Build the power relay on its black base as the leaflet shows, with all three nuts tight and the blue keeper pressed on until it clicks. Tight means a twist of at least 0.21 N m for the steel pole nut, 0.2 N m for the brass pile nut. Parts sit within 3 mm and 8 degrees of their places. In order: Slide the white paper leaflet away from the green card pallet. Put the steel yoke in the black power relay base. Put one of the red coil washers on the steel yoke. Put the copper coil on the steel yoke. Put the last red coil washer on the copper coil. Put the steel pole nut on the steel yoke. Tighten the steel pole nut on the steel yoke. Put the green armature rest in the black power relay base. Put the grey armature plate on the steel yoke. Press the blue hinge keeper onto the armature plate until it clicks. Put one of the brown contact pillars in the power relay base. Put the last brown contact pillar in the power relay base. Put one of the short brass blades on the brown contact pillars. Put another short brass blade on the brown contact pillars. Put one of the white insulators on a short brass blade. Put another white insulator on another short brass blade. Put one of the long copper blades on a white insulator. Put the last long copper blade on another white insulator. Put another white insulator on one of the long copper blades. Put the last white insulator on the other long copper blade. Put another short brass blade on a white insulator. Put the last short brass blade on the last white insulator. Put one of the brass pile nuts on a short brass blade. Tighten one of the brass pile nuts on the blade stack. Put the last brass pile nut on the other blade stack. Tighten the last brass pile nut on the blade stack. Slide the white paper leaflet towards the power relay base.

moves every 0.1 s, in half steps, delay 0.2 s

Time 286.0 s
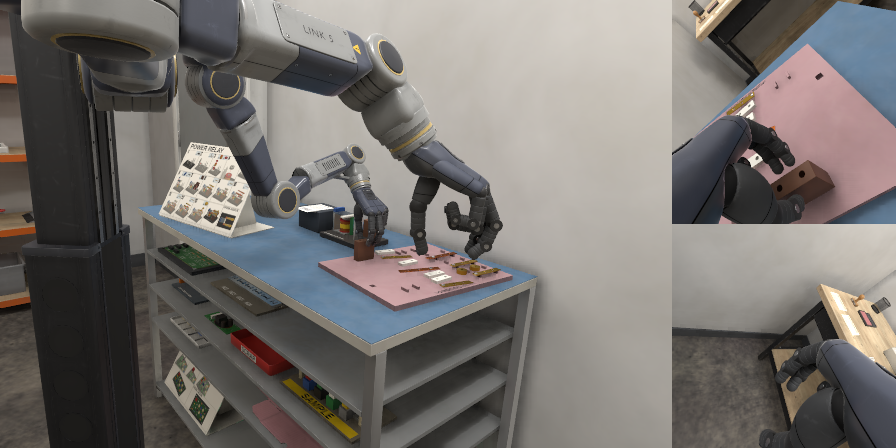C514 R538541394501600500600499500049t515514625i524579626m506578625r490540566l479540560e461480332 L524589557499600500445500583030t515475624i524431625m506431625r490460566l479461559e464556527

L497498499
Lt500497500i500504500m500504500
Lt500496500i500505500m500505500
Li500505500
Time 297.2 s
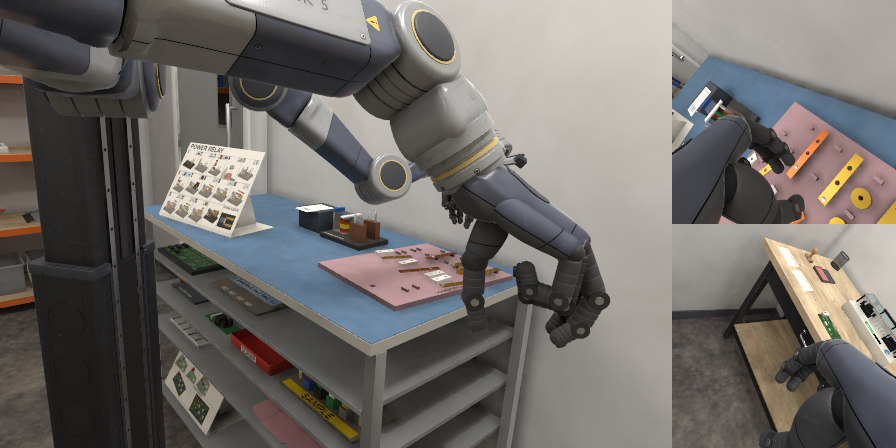C514 R540541343501600500598499480049t515514625i524579626m506578625r490540566l479540560e453480298 L584570546500600501526501403030t515475624i523430626m506431625r490460566l479461559e523534483

hold
hold
hold
hold
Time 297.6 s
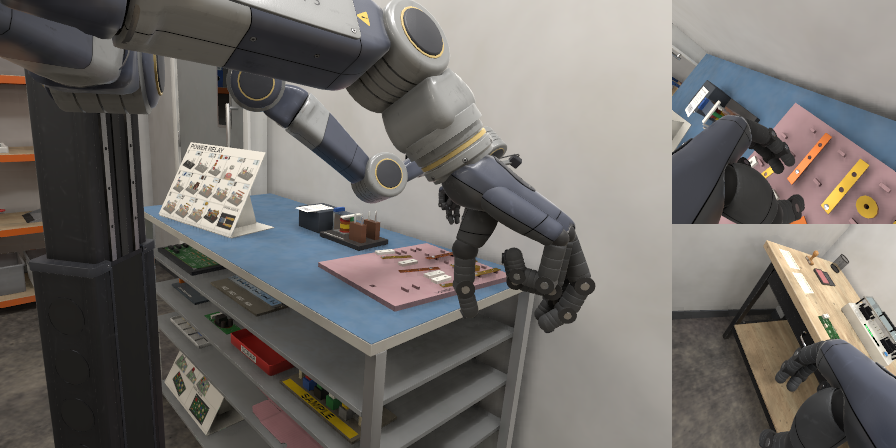C514 R540541344500600499598500480049t515514625i524579626m506578625r490540566l479540560e453480299 L584570546500600500526500403030t515475624i523430626m506431625r490460566l479461559e522534483

hold
hold
hold
R500502500 L499502499
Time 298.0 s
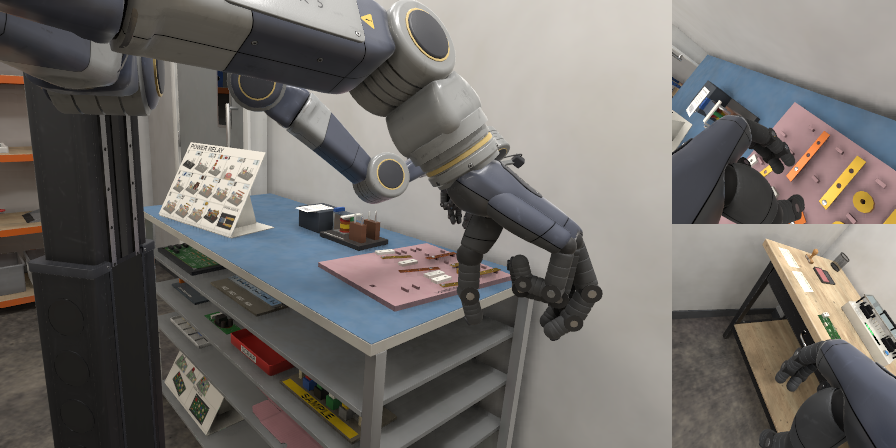C514 R540541344501600500598499480049t515514625i524579626m506578625r490540566l479540560e453480299 L584570546500600500526500403030t515475624i523430626m506431625r490460566l479461559e522534483

R499514499e504514501 L499510499e501510501
R497530500e503530500 L499526499e501528501
R497542500e503544500 L497542500e501540501
R499548501e503550500 L499550501e500542500
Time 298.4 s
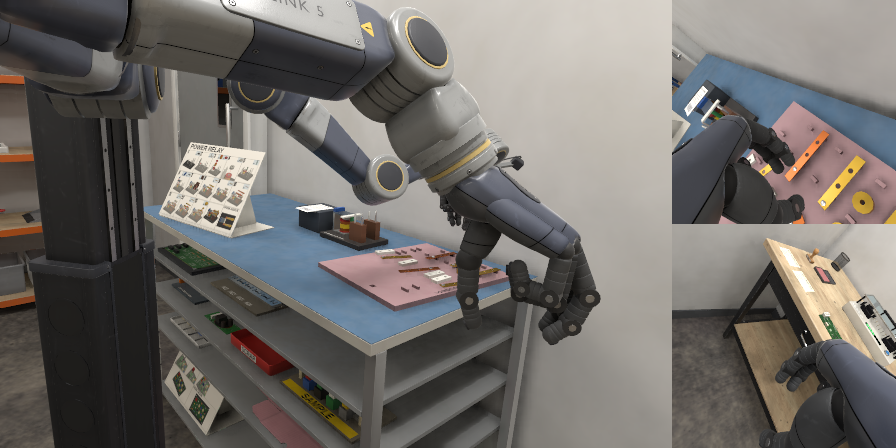C514 R540545344500600499598499480049t515514625i524579626m506578625r490540566l479540560e453484299 L584573546500600500526500403030t515475624i523430626m506431625r490460566l479461559e522537483

R499548501e503548500 L499550501e500542500
R497544500e503546500 L497544500e500542500
R497540500e503544500 L497540500e500540500
R497536500e503540500 L497536500e501538501
